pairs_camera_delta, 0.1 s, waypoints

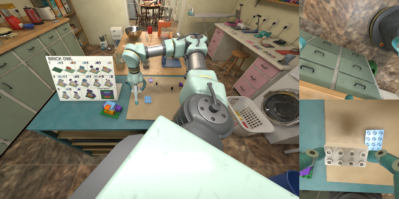R -80 -55 641, 0 64 77, 90 34 -28, 115, tips 0 -48 145, 32 19 146, -96 56 128. L -523 389 114, 0 64 77, 59 -62 52, 142, tips 0 82 147, 71 -41 147, -71 -41 147. Base. Head -54 50. Camera 1433, 0 -64 -77

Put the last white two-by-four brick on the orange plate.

R: position x=-64 y=+23 z=-20 rotation rx=+0.1 ry=+3.4 rz=+4.9 grip=-15 thumb thumb_x=+0 thumb_y=+10 thumb_z=-1 index index_x=-7 index_y=-11 index_z=-3 middle middle_x=-1 middle_y=+1 middle_z=-1 | L: position x=+0 y=+0 z=+0 rotation rx=+0.1 ry=+0.0 rz=+0.0 | base forward=+0 left=+0 turn_left=+0.0 | head pan=+0.2 tilt=+0.0
